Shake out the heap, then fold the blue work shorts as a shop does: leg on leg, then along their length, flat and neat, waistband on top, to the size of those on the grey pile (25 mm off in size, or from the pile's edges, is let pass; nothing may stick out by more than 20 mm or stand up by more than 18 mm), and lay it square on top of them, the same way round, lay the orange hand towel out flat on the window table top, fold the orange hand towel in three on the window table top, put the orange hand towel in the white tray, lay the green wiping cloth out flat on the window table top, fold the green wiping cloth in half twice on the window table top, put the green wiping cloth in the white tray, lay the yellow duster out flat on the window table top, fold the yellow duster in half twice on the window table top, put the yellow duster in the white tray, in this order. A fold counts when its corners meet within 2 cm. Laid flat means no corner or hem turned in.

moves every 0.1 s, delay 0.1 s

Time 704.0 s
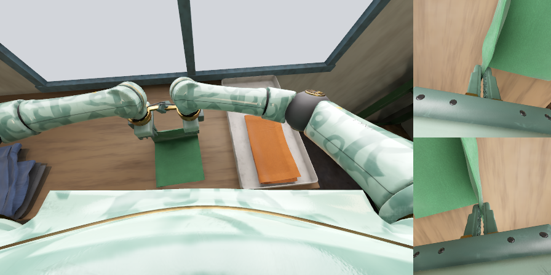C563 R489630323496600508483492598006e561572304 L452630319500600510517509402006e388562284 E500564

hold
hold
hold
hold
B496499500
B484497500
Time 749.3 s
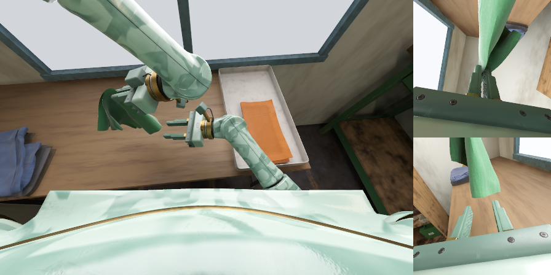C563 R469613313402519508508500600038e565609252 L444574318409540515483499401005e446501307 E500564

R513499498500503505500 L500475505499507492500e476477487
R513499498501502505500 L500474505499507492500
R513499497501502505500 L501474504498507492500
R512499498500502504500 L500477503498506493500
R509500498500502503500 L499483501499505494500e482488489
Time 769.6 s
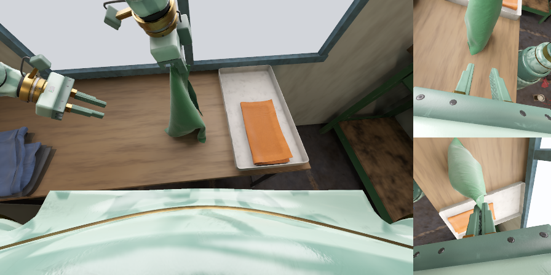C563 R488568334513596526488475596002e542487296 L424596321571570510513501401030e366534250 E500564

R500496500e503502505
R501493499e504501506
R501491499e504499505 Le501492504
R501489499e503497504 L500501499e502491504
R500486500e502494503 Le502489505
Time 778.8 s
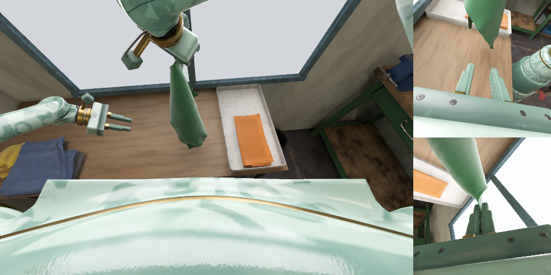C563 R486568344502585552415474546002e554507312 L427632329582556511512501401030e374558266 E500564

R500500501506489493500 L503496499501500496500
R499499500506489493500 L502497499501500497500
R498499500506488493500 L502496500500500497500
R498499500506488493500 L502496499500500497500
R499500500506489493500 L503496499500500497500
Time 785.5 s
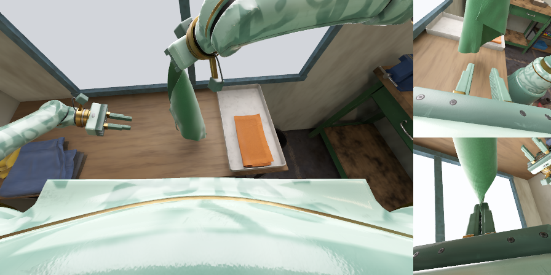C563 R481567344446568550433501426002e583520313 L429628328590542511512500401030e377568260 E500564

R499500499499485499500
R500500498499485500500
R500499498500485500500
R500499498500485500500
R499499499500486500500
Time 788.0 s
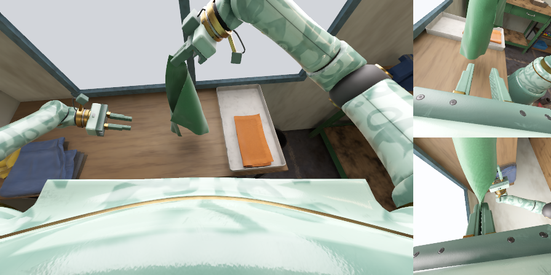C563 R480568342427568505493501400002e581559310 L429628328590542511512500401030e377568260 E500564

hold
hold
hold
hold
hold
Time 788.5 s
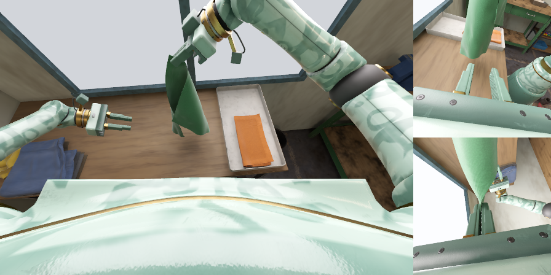C563 R480568342427568505493501400002e581559310 L429628329590542511512500401030e377568260 E500564

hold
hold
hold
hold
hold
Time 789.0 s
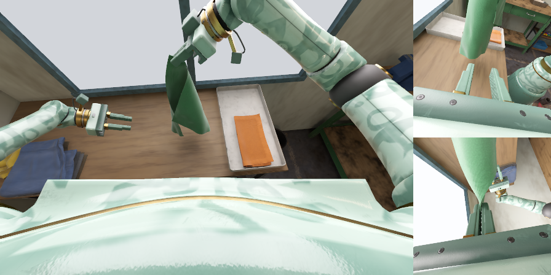C563 R480568342427568505493501400002e581559310 L429628329590542511512500401030e377568260 E500564

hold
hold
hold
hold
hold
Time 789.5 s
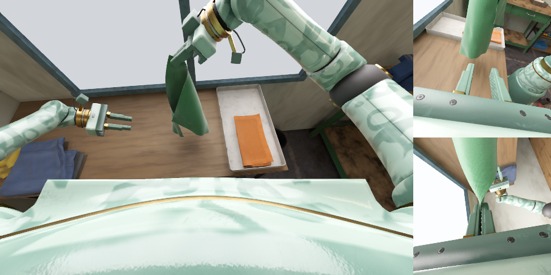C563 R480568342427568505493501400002e581559310 L429628329590542511512500401030e377568260 E500564

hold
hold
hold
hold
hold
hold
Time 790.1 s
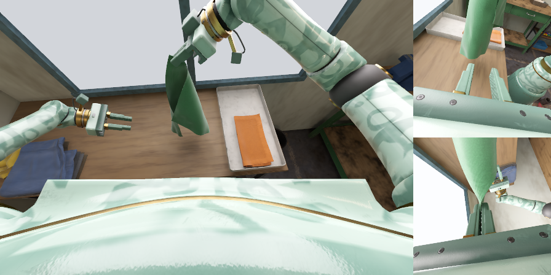C563 R480568342427568505493501400002e581559310 L429628329590542511512500401030e377568260 E500564

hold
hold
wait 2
R499499501500502500500 L502501499501497500500e500503493
R498498502500505500500 L505502498501494500500
R497498502500509500500 L508504496500491500500e497504482
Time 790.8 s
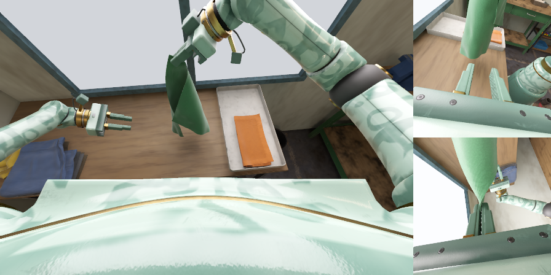C563 R480568342427568506492501400002e581559310 L429628328590542513514501401030e377569259 E500564

R496498503501512500500 L509506496500488500500
R496497504501513500500 L510507496500486500500e497505477
R496496503500512501500 L509506497500486500500e499506477
R496497503500512501500 L510506496500486500500e500507477
R496498503500513500500 L510507495500487500500e501508477
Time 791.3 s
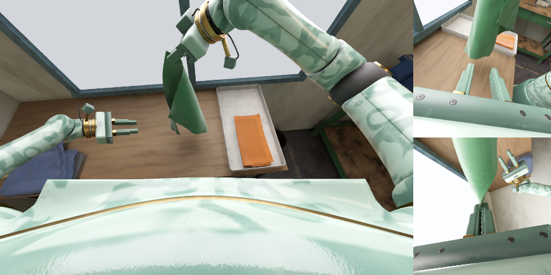C563 R478567344430568521472501404002e581559310 L434632327585542532535501406030e376571249 E500564

R497497504500513500500 L509507495500487500500
R497496504500513500500 L508506496500486500500e504509478
R497497503500513500500 L509505497500486500500
R497497503501513500500 L510506498500486500500
R497497504501513499500 L510506499500486500500
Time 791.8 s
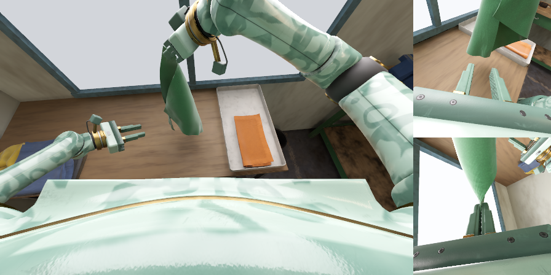C563 R476565346436568537450500413002e577557312 L439635325574542552557500418030e377575238 E500564

R496497505500513499500 L510505500500486500500
R496497505500513500500 L510505501501487500500
R496497505500513500500 L510505501501487500500
R497497504500513500500 L510505501500486500500
R497496504500514500500 L510505501500486500500
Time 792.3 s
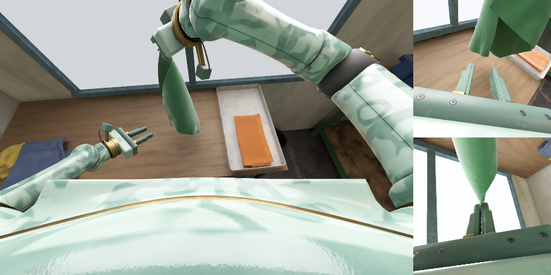C563 R474564349447568551431501427002e571553314 L444638326559542569576501435030e380579233 E500564

R496497504500514500500 L510506501500486500500
R496497504501513500500e482497501 L510506500500487500500
R497498503501510500500 L507504499500490500500
R498499501500507500500 L506503498500493500500
R499499500500504500500 L503502499499496500500
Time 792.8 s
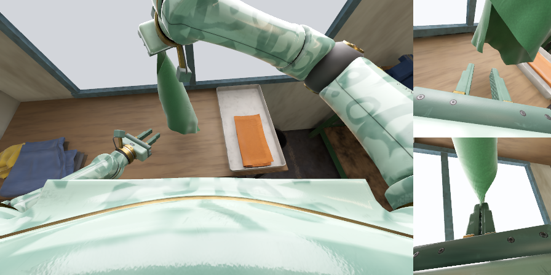C563 R472563351460568562416501445002e563551315 L449641326541542581589501454030e384584234 E500564

hold
hold
hold
hold
hold
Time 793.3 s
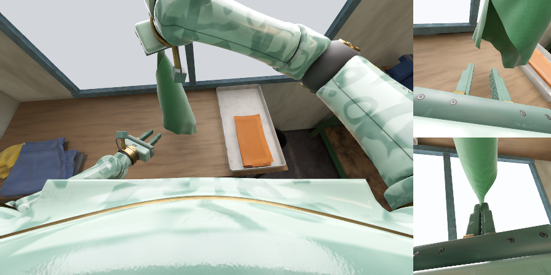C563 R472563351463568563414501448002e561551315 L450642326539543582590500457030e384584234 E500564

hold
hold
hold
hold
hold
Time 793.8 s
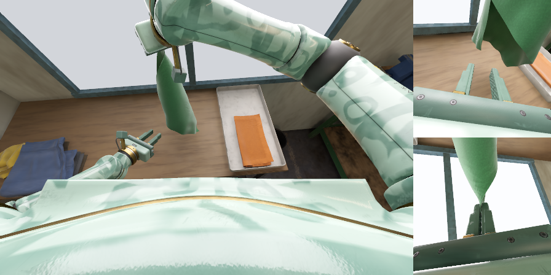C563 R472563351463568563414501448002e561551315 L450642326539543582590500457030e384584234 E500564

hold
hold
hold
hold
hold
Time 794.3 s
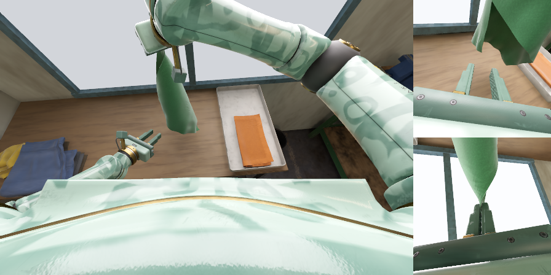C563 R472563351463568563414501448002e561551315 L450642326539543582590500457030e384584234 E500564

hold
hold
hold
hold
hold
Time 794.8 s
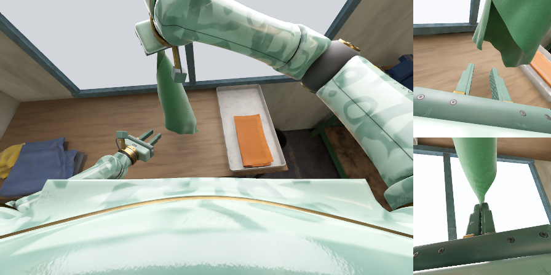C563 R472563351463568563414501448002e561551315 L450642326539543582590500457030e384584234 E500564

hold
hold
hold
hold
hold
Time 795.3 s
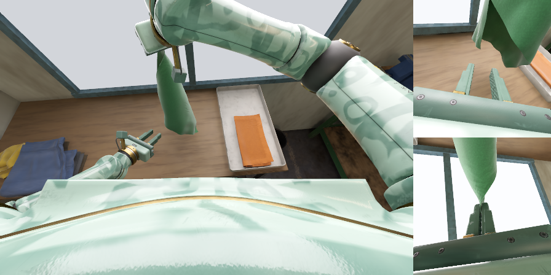C563 R472563351463568563414501448002e561551315 L450642326539543582590500457030e384584234 E500564

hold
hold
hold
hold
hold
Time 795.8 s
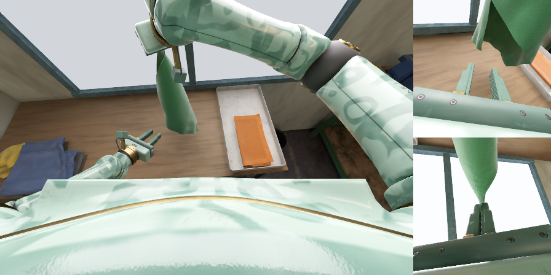C563 R472563351463568563414501448002e561551315 L450642326539543582590500457030e384584234 E500564

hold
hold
L502500502501497500500
L504500505502493500500
L506500509502489500500
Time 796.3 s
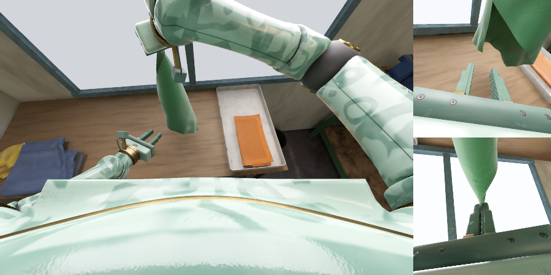C563 R472563351463568563414501448002e561551315 L451642327536542583592501460030e385585234 E500564

L508500512502486500500
L509501513502485500500
L509501513502485499504
L509501513502485499500
L509502512503485500497
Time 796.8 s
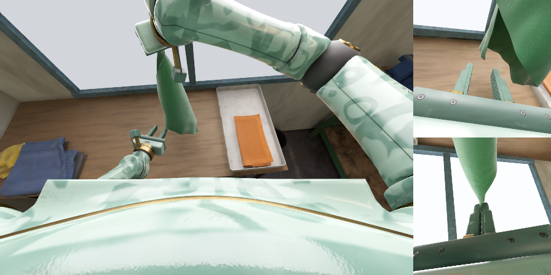C563 R472563351463568563414501448002e561551315 L454642333514538591599501485034e397596234 E500564

L509501511503485500500
L508501511502485500500
L507500510502488500500e535515500
L506499507501491500500
hold
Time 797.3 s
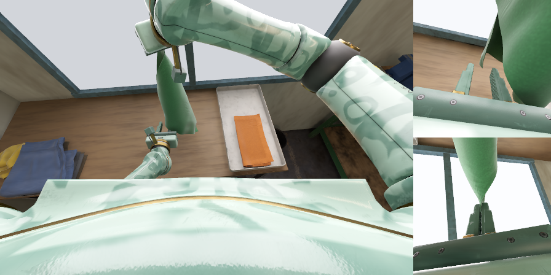C563 R472563351463568563414501448002e561551315 L458643340491534594600501509031e416606234 E500564

hold
hold
hold
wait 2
L500500503
L500501506
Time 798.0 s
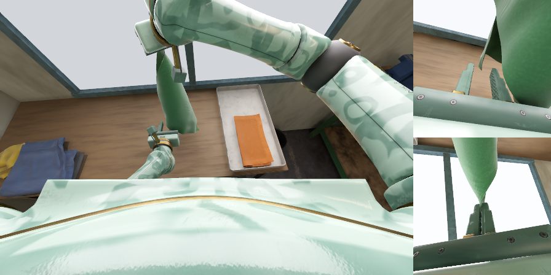C563 R472563351463568563414501448002e561551315 L459643340489534593599501512031e419607234 E500564

L499502510
L499504512
L499504513
L499503513
L498502513
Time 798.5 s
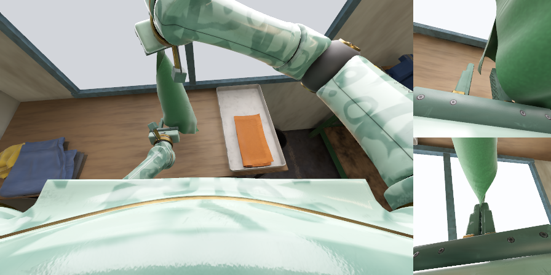C563 R472563351463568563414501448002e561551315 L458644345489534593599501512031e421608238 E500564

L498503513
L498504513
L499504512
L499504509
L499503506
